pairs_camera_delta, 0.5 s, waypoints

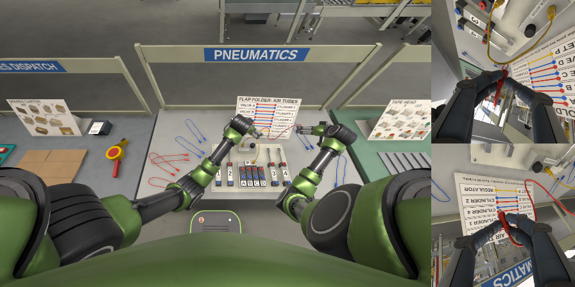R 481 -84 817, -44 -16 88, -89 19 -41, 3, tips 0 -9 145, 12 12 147, -12 9 146. L 233 -56 797, 69 29 66, -37 -64 67, 3, tips 0 10 144, 12 -8 146, -12 -12 146. Base. Head 0 60. Camera 937, 0 -50 -87

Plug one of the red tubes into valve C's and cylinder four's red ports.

R: position x=-3 y=+8 z=-6 rotation rx=-6.1 ry=+2.6 rz=-2.6 grip=-3 thumb thumb_x=+0 thumb_y=+16 thumb_z=-8 index index_x=+0 index_y=-15 index_z=-6 middle middle_x=+0 middle_y=-11 middle_z=-5 | L: position x=-2 y=+7 z=-6 rotation rx=-6.6 ry=+0.3 rz=-3.6 grip=-3 thumb thumb_x=+0 thumb_y=-13 thumb_z=-7 index index_x=+0 index_y=+12 index_z=-5 middle middle_x=+0 middle_y=+12 middle_z=-5 | base forward=+0 left=+1 turn_left=+0.0 | head pan=+0.2 tilt=+0.0
